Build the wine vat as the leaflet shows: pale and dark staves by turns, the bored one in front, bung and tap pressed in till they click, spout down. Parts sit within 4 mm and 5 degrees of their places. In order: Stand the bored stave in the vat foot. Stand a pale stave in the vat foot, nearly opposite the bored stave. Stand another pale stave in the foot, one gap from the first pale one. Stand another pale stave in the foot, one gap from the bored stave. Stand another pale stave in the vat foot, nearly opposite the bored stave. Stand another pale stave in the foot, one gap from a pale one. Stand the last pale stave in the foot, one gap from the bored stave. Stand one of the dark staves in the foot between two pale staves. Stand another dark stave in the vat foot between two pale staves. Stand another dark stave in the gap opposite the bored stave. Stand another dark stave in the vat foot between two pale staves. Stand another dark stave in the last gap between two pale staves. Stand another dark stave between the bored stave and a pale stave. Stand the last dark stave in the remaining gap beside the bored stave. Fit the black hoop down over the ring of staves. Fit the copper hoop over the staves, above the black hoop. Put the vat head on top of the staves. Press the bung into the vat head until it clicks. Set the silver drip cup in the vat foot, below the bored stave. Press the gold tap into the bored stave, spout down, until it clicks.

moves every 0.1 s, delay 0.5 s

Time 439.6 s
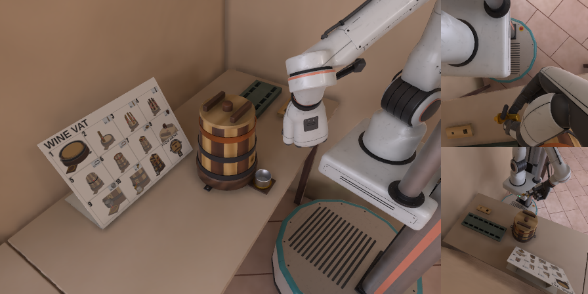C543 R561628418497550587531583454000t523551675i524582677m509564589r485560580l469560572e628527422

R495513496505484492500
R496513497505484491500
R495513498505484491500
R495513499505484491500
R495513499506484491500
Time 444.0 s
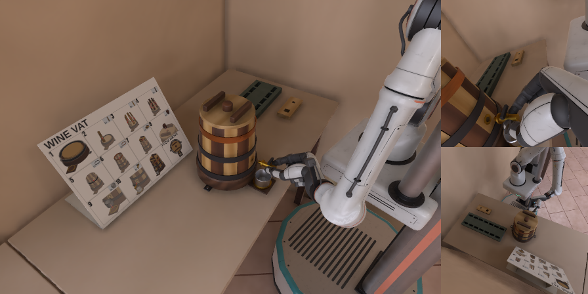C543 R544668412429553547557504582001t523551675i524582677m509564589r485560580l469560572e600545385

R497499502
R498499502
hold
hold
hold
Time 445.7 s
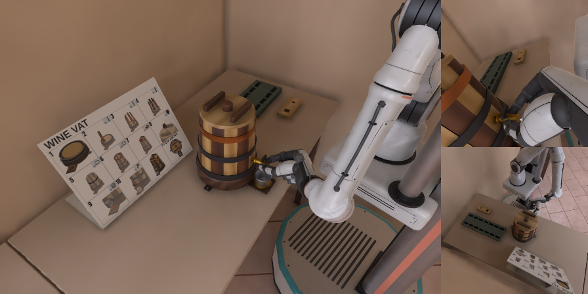C543 R539668415431554547558504581001t523551675i524582677m509564589r485560580l469560572e597546387

R499499502
R499499502
R499500502
R499500502
R499500502
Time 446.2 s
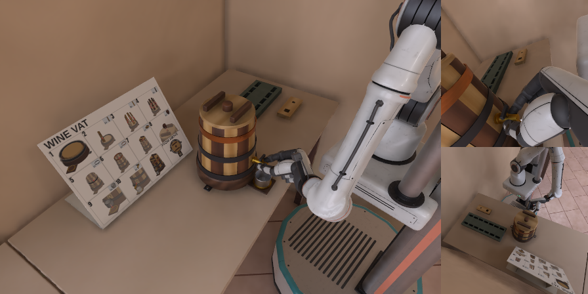C543 R538668415431554547558504581001t523551675i524582677m509564589r485560580l469560572e597546388

R498500503
hold
R501499501
hold
hold
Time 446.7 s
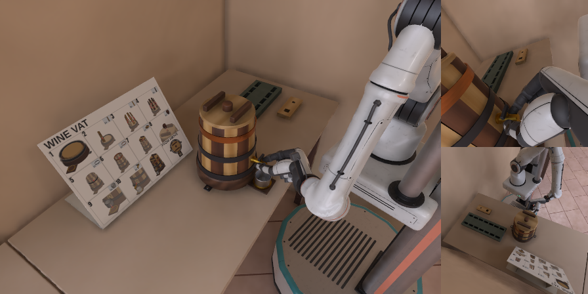C543 R537668416430554547558504581001t523551675i524582677m509564589r485560580l469560572e596546388

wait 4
R502499500
hold
R502499500
hold
R502499500
hold
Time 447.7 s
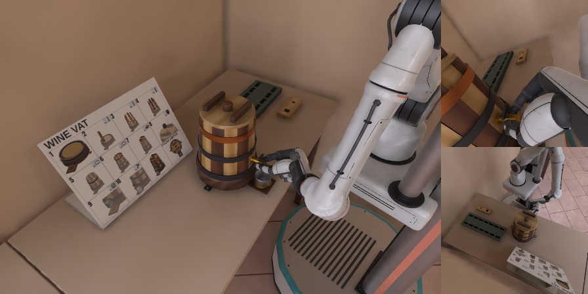C543 R537668416430554547558504581001t523551675i524582677m509564589r485560580l469560572e596546388

hold
R502499500
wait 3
R501499501
R500500501t503516495i502484494
R500500501t501505498i500494498
Rt500499500i500501500
Rt500499500i500501500
Rt500499500i500502500
Rt500498500i500502500
Rt500493500i499506500m500499502r500499502l500499502
Rt500486501i499513501m500501505r501496504l500500504
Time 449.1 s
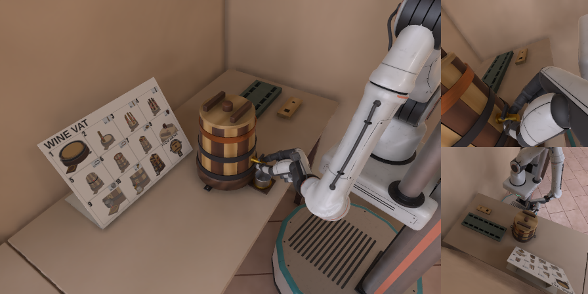C543 R537668416430554547558504581002t523550675i523582677m509564589r485560580l469560572e596546388

Rt499487501i498513501m500499506r500498508l500498505
Rm499498511r500499506l501497508
Ri499504500m499498511r500500504l501498505
Rm500498506r500500503
Rt500499500m500500503r500500503l501500502
Rm500500502r500500503
Rr500500503l500500502
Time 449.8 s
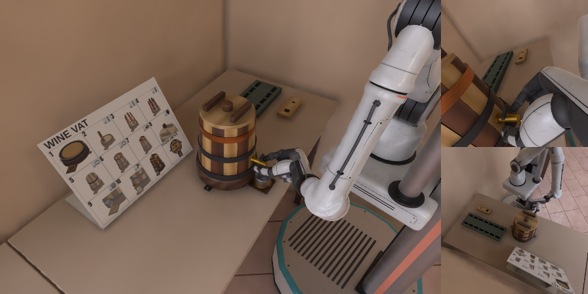C543 R537668416430554547558504581022t522536676i522596678m510564594r486557584l468559576e596546388

Rm500501502r500500503l500499502
hold
R501499501t500498500i500501500l501499501
R504497498
R508494495500501500500t500496500i500503500
